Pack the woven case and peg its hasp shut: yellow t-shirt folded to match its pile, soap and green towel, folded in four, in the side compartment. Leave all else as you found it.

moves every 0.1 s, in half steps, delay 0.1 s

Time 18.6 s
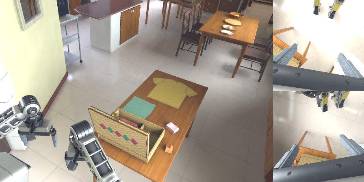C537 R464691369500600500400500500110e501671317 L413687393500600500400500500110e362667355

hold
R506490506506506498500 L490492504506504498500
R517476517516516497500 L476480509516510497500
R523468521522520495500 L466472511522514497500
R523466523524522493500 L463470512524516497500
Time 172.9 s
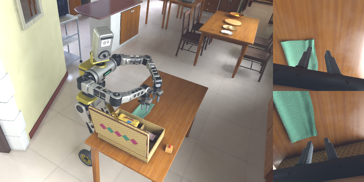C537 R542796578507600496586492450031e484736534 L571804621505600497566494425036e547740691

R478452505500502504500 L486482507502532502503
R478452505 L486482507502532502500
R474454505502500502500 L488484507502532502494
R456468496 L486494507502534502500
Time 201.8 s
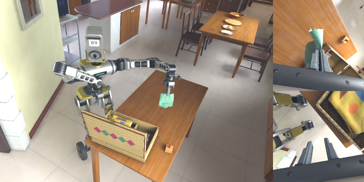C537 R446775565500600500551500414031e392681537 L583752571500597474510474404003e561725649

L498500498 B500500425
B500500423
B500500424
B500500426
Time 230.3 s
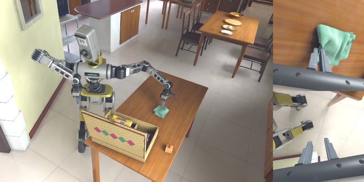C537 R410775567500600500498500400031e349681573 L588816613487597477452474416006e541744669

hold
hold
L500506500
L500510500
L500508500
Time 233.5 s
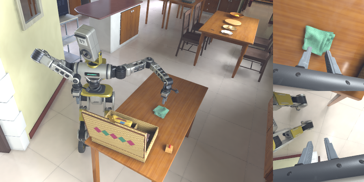C537 R409775567500600500498500400031e349681573 L586791599500600500451500413036e549729660

L499508484
L495516468
L494520460e517510475
L494518460
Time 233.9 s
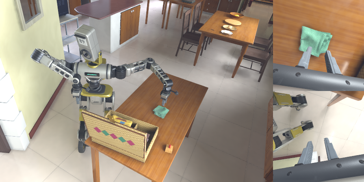C537 R409775567500600500498500400031e349681573 L585793594500600500450500413036e550729658

L494516460
L494516464
L495510478
L498504492
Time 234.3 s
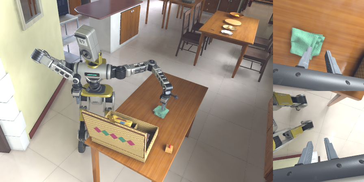C537 R410775567500600500498500400031e349681573 L584797586500600500450500413036e554731652

hold
hold
L494516510502500498508
L485534519504500498500
L483542523506500498500
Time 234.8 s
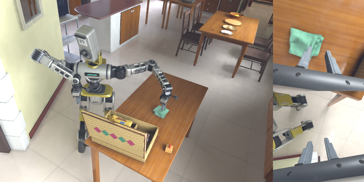C537 R409775567500600500498500400031e349681573 L583798587500600501451501413038e554731651

L483542523506500496500e496506510
L481542523504500496500
L481540521504500498500
L487536515
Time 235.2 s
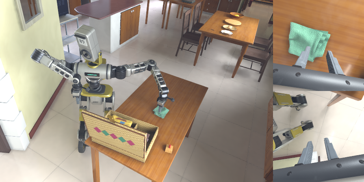C537 R410775567500600500498500400031e349681573 L580808592503600505451505413044e553731653

L496528506
L500524502
L500524502
L500524502
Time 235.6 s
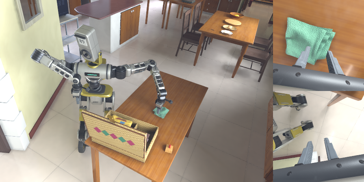C537 R409775567500600500498500400031e349681573 L578814594503600506451507413044e553731653

L500524500
L500526500
L500524500500500498500
L500514498e504508496
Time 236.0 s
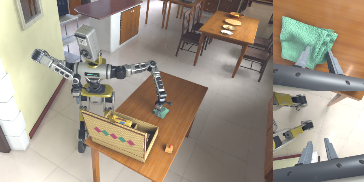C537 R409775567500600500498500400031e349681573 L578820594503600506451507413044e555731651

L500506500
L500506500
hold
hold
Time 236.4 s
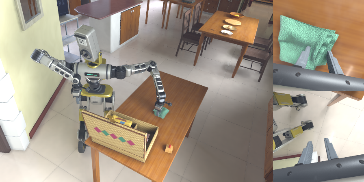C537 R409775567500600500498500400031e349681573 L578821594504600506451507413044e555732651

L500508500
L502508500
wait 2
L502508500502500500497
hold
L502508502502500500497
hold
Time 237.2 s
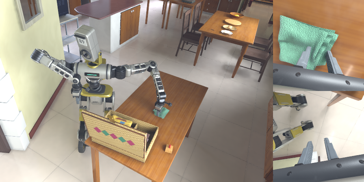C537 R409775567500600500498500400031e349681573 L578821594503600506450506413041e555732650

L502508502502500498497
hold
L502508504502500500497
hold
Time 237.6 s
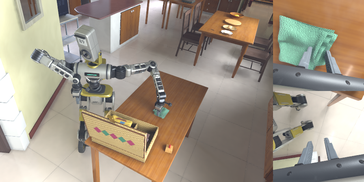C537 R409775567500600500498500400031e349681573 L578821593503600505450506413035e555732650

L502508504502500498497
hold
L502508504504500500497
hold
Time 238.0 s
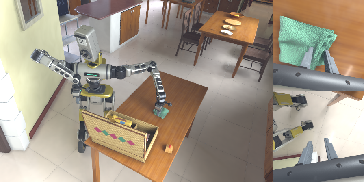C537 R409775567500600500498500400031e349681573 L578821593503600505450506414030e555732650

L502508506502500500497
hold
L502508504502498498497
hold
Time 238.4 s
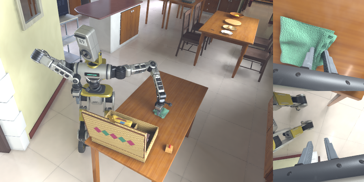C537 R409775567500600500498500400031e349681573 L578821593503600505450506414024e555732650

L500508504502500500497
hold
L502508504502500500497
hold
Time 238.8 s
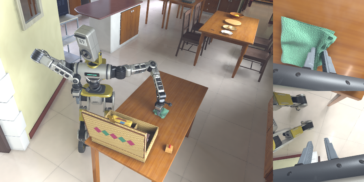C537 R409775567500600500498500400031e349681573 L578821593503600505451506413019e555732650

L502508504502500500497
hold
L500506504502500500497
hold
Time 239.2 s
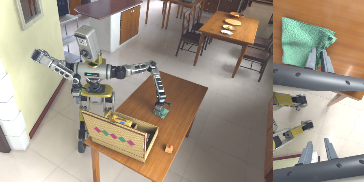C537 R409775567500600500498500400031e349681573 L578821593503600505451506413014e555732650

L500508504502500500497
hold
L500506504502500500497
hold
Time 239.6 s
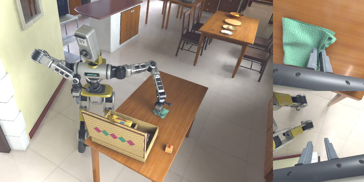C537 R409775567500600500498500400031e349681573 L578821594503600505451506413009e555732650

hold
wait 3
L502498504502500500505
L502490506
L502482504500500500505
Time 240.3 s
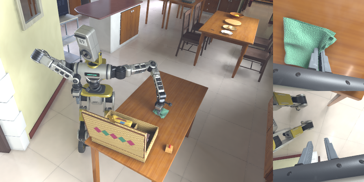C537 R409775567500600500498500400031e349681573 L578821594503600506451507413005e555732650

L502480504
L502480504
L502480504
L502472504e491500516
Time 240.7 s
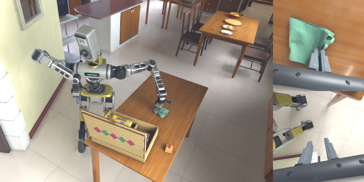C537 R410775567500600500498500400031e349681573 L579816595503600506450507413004e554731652

L504462504e491500514
L504458506e491496514
L504458508e489492518
L504458508e491492512
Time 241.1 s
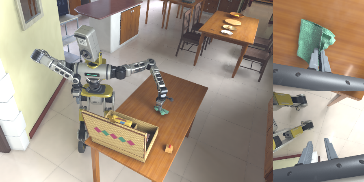C537 R410775567500600500498500400031e349681573 L579808596503600506451507413004e552730656

L506458508e491492512
L506456508e491492512
L506456508e494496510
L506458508
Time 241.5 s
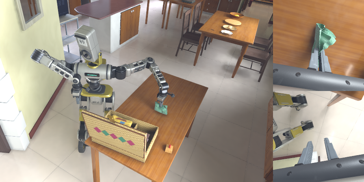C537 R410775567500600500498500400031e349682573 L580799598503600506450507413004e550728659

L506460508
L502476506
hold
hold
